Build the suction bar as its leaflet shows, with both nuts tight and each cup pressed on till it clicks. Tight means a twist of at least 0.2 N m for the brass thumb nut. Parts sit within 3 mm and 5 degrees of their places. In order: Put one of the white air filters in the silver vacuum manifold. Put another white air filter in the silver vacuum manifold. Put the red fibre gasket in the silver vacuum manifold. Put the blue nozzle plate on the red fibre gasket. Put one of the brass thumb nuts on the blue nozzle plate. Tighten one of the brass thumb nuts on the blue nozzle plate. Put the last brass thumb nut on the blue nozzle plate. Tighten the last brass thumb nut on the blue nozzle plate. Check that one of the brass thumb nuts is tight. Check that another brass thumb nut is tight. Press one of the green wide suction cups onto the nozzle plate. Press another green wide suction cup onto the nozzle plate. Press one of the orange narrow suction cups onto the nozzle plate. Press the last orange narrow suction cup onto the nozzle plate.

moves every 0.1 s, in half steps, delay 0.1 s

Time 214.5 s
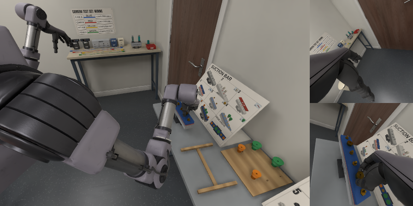C538 R544630395499600500564501576018t514530624i522564625m505562625r489541559l473538555e493615312 L363570475500600500464500407096t515512623i526395624m505394625r484394622l460398603e345581400

R502500503499610498500t503514496i500496499m500494498r500501497l500501498
R502500503499612498500t502512496i500497499m500496498r500501498l500501498
R502500503498602497500t501509498i500498500m500498499
R502500503498562497500t500503500i500499500m500499500r500500501l500499500
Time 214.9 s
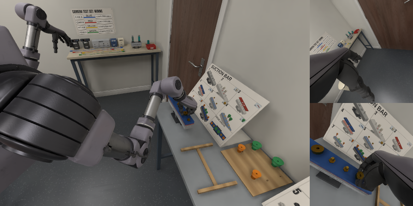C538 R544630395499600501600501507019t514529624i522564625m505562625r488542557l473539553e481612327 L363570475500600500464500407096t515512623i526395624m505394625r484394622l460398603e346581400

R501500502499514498500t500501500i500501500m500500501l500499501
R501500502499456498500t501501500m500501500
R500502500499412498500t501501500i500502500l500500501
R499500498500396500500t501500499m500501499
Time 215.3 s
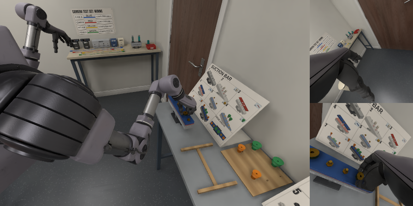C538 R544630395500600500595500530022t514527625i522565625m505564625r488542558l473538554e482614323 L363570475500600500464500407096t515512623i526395624m505394625r484394622l460398603e346581400

R500500500500390500500t500497500i500503500m500503500r500499501l500500501
R500500500500390500500t500494500i501507500m500507500r500499504l500500502
R499500498501388502500i501506500r500499505l500500504
R499500498501390502500i500503500r500499505l500500504
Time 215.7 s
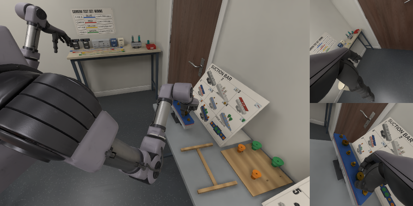C538 R544630395500600499542501591033t515523625i523572625m505570625r489541561l473538556e499614308 L363570475500600500464500407096t515512623i526395624m505394625r484394622l460398603e345581400

R499500498501390502500t500505500i500499501m500498501r500500505l500500504
R501500497502392503500t500507500i500495501m500496501r500500503
R502500496502398503500m500495500l500500501
R501500497501434502500t500504500i499494500m500495500
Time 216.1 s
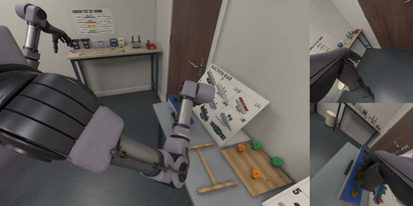C538 R544630395501600500464500593025t515528625i522569626m505567626r489540566l473538560e515604307 L363570475500600500464500407096t515512623i526395624m505394625r484394622l460398603e346581400

R499500498501474502500t500504499i500497499m500497499
Rt501513496i499493498m500494497r500500498l500500498
R500500500498510501500t502522493i499491497m500490496r500500497
R499500503498550501500t502521493i499491497m500489496r500500497l500500497
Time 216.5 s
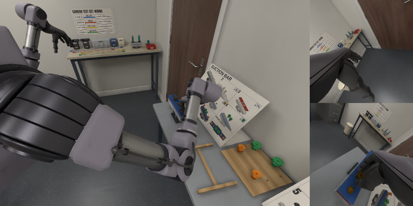C538 R544630395500600500456500590019t515531624i522564625m505565625r489540564l473538558e517603308 L363570475500600500464500407096t515512623i526395624m505394625r484394622l460398603e346581400

R499500503500590500500t503521493i499490497m500488496r500500497
R499500503502606499500t503520493i499492498m500490496r500500497l500500498
R502500503500610500500t502519494r500500497l500500498
R502500503500610500500t502518494i499493498m500491496r500501497l500500498
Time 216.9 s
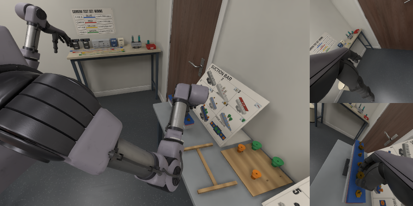C538 R544631395499600500527501596018t515531624i522564625m505564625r489540560l473538556e503612305 L363570475500600500464500407096t515512623i526395624m505394625r484394622l460398603e345581400

R502500503499612498500t502516495i500494498m500492497r500501497l500500498
R503500501498610497500t503515496i500495499m500493498l500501498
R504500499498610497500t504514496i500496499m500494498r500501498l500501498
R503500501499612498500m500495498l500501498
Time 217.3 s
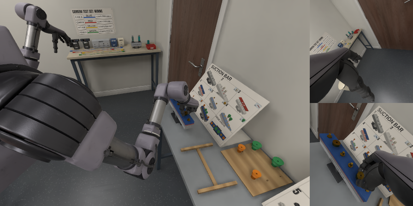C538 R544631395499600500590501544016t513531624i522563625m505561624r488542557l473539553e485615319 L363570475500600500464500407096t515512623i526395624m505394625r484394622l460398603e346581400

R501498504499604498500t503512497i500495499m500496499r500501499
R502496506498564497500t503508498i500497499m500499500r500501499l500501499
R503496505498524497500t504506499i500498500m500501501l500501499
Rt505505499i500499500m500502501
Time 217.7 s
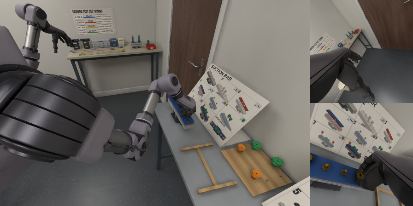C538 R544631395500600500600500496013t510532624i522563625m505559624r488543556l472540551e480611330 L363570475500600500464500407096t515512623i526395624m505394625r484394622l460398603e346581400

Rt506504500i500499500r500499502l500500501
Rt504503500i500499500
R503498508500498500500t502502500i500499500m500499500r500500501l500500501
R504498509501490502500t500501500i500499500r500501498l500500499
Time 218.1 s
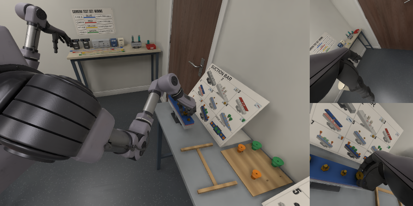C538 R544630395500600500600500497018t510529625i522564626m505560625r488542557l472540552e480611330 L363570475500600500464500407096t515512623i526395624m505394625r484394622l460398603e346581400

R502498511501452502500t500502499i500500499m500500499r500501498
R500498507500412500500t501502499i500501499m500500499
R499498503500394500500t502503499i500502500m500500499
R500498500503392501500t502501499i500504500m500502499
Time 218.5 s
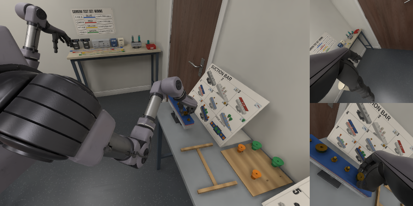C538 R544630396500600499587501549022t510527624i522565625m505562624r488543555l472540551e485614320 L363570475500600500464500407096t515512623i526395624m505394625r484394622l460398603e345581400

R500498500503390501500t502496499i501507500m500507500r500499503l500499502
R500498500502398499500t504495499m500510500r500497506l500499504
R502498499501438502500t504496500m500507501r500498507l500499504
R500498500501476502500t503498501r500499506l500499505
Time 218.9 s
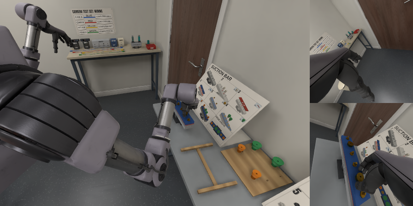C538 R544630396501600500537500593035t514522624i523572625m505572624r489540561l473539555e500613308 L363570475500600500464500407096t515512623i526395624m505394625r484394622l460398603e346581400

Rt501500501m500500501r500500504l500499504
Rt500501500r500500503l500499503
Rl500500502
R501502497l500500501
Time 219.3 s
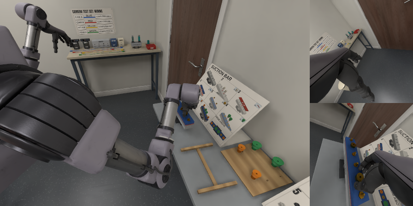C538 R544630396500600500535500594035t515522624i523572625m505572625r489540566l473538559e501613307 L363570475500600500464500407096t515512623i526395624m505394625r484394622l460398603e346581400

R499504496t500501500m500498500
Rt500505501i500497501m500494500
Rt500508501i499493501m500491500
R500500500t500510500i499490500m500490500
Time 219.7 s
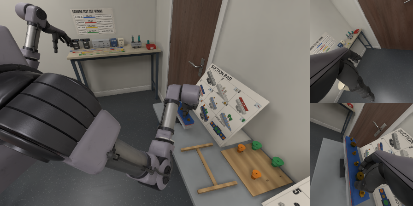C538 R544630395500600500535500594027t515526625i522569626m505566626r489540566l473538559e501613306 L363570475500600500464500407096t515512623i526395624m505394625r484394622l460398603e346581400

Rt500507500i499492500m500494500
Rt500501499i499494499m500495499
Rt501509497m500495498
Rt502522492i499490496m500490495r500500498l500500498
Rt504534486i499484494m500485493r500500497
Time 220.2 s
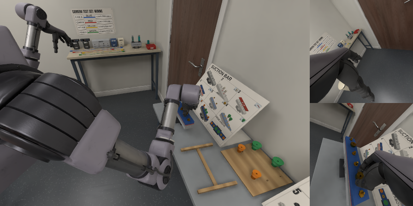C538 R544630395500600500535500594016t514531624i522562625m505560625r489540565l473538559e501613306 L363570475500600500464500407096t515512623i526395624m505394625r484394622l460398603e346581400

Rt505536484i499482493m500484492r500500497l500500497
R498500501499506503500r500500497
R500500500499536503500r500500497l500500498
R498500501500560500500r500500497l500500498
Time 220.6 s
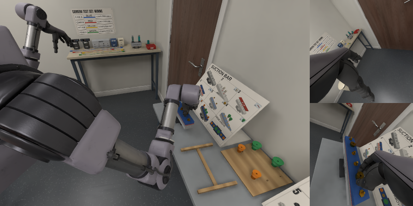C538 R544630395499600500546501589015t512531624i522562625m505560625r489541561l473538556e498614308 L363570475500600500464500407096t515512623i526395624m505394625r484394622l460398603e346581400

R498500501499546498500t508536484r500501497l500500498
Rt512536484m500482491r500501497l500501498
hold
Rt514535485i499484494r500501498l500501498
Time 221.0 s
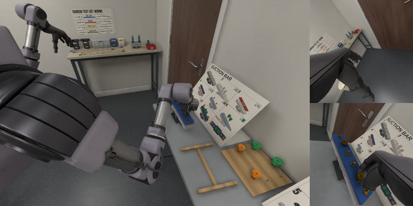C538 R544630395499600500562500578016t509531624i522561625m505562626r488542557l473538553e493615311 L363570475500600500464500407096t515512623i526395624m505394625r484394622l460398603e346581400

R502500499500504500500
R502500499500514500500t514534485i499485494r500501499l500501498
R500500500500522500500
R500500500500516500500m500483492l500501499
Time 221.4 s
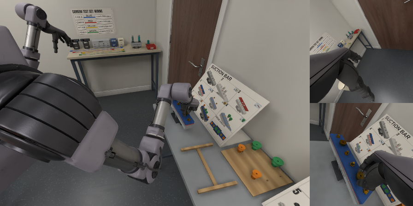C538 R544630395499600500568500573016t511530624i522562625m505561626r488543556l472540551e491615313 L363570475500600500464500407096t515512623i526395624m505394625r484394622l460398603e346581400

Rt513535485i499484494
Ri499483494
Rt514535484m500482491
Rt511527490i499487496m500486494
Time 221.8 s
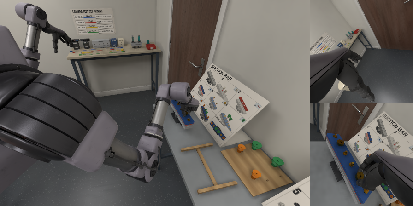C538 R544630395499600500570500572017t511530624i522562625m505561626r488543556l472540551e491615313 L363570475500600500464500407096t515512623i526395624m505394625r484394622l460398603e346581400

Rt503510498i500495499m500495499
Rt499500500i500500499m500501500
Rt499500500i500500499
Rt501500500i500501500
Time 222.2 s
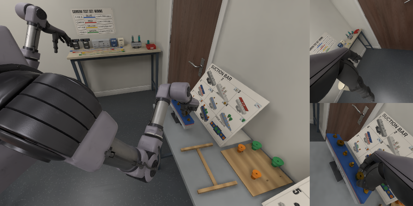C538 R544630395499600500570500571021t510528625i522564625m505563626r488543556l472540551e490615313 L363570475500600500464500407096t515512623i526395624m505394625r484394622l460398603e346581400

Rt501500499i500501500m500501499
Rt501498499i500503500m500503499
Rt502494500i501507500m500507500r500499503l500499502
Rt504491500i501509500m500509500r500498506l500499504
Rt504494500i501506500m500506500r500498507l500499504
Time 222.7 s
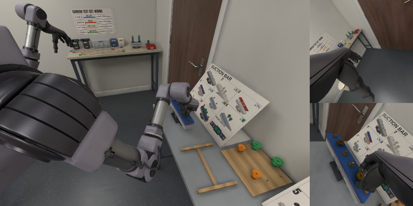C538 R544630395499600500570500571033t512522624i523571625m505570625r488541559l473539553e490615313 L363570475500600500464500407096t515512623i526395624m505394625r484394622l460398603e346581400

Rt502498500i500502500r500499505l500499505
Rt501501500i500499500r500499504l500499504
R501496502l500499504
R501484502
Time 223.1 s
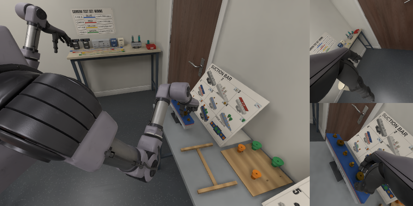C538 R544630395499600500570500571037t515521624i523572625m505573625r489540565l473538558e490615313 L363570475500600500464500407096t515512623i526395624m505394625r484394622l460398603e346581400

R499470503
R498462511500494500500
R493460526500484500500
R487464552500478500500
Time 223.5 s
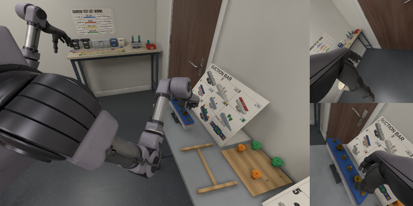C538 R543623398500600500566500575036t515521624i523572625m505573625r489540566l473538559e492613318 L363570475500600500464500407096t515512623i526395624m505394625r484394622l460398603e346581400

R481474573502476499500t500499500i500501500m500501500
R477486588502476499500
R475498589500474500500
R476512586500474500500
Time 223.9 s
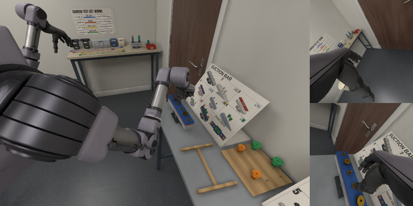C538 R539619415500600500551500586038t515520624i523573625m505573625r489540566l473538559e489607332 L363570475500600500464500407096t515512623i526395624m505394625r484394622l460398603e346581400

R477522578500476500500
R483530557500480500500
R492532534500484500500
R497528514
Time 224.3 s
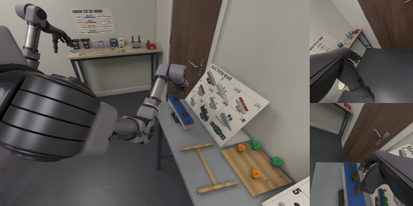C538 R535625428499600499537501593038t515520624i523573625m505574625r489540566l473538559e488602340 L363570475500600500464500407096t515512623i526395624m505394625r484394622l460398603e346581400

R499520503
R500516500
R500514500
R500512500
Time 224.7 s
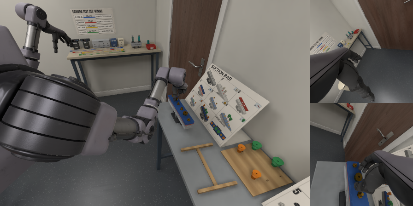C538 R535629429499600499537501593038t515520624i523573625m505574625r489540566l473538559e487602340 L363570475500600500464500407096t515512623i526395624m505394625r484394622l460398603e346581400

R500510500
R500506500
R500502500
hold
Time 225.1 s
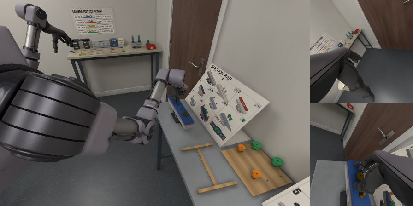C538 R535630429499600500537501593038t515520624i523573625m505574625r489540566l473538559e487602340 L363570475500600500464500407096t515512623i526395624m505394625r484394622l460398603e346581400

R500500500500498500500
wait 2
Rt500502500i500498500m500498500
R498500501502500499500t501505500
Rt501516497i499493499m500493498r500501498l500500498
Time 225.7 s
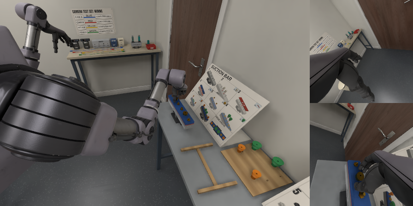C538 R535630429500600500536500593036t515521624i523572625m505573625r489540566l473538559e487603339 L363570475500600500464500407096t515512623i526395624m505394625r484394622l460398603e346581400

Rt500502500i500498500m500498500r500500501l500499500
Ri500496500m500496500r500500501l500500501
Ri499495501m500494501l500500501
Ri499491500m500491500
